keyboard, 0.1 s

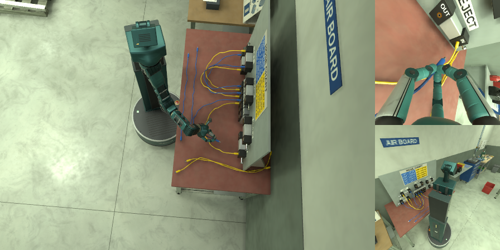R 238 2012 540, 73 60 -33, -8 -40 -91, 0, tips 0 -10 153, 5 3 152, -9 5 154. Base. Camera 2122, 3 95 30, 100 -3 0

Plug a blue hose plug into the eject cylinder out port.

> d9 f1 w6 q3 x1
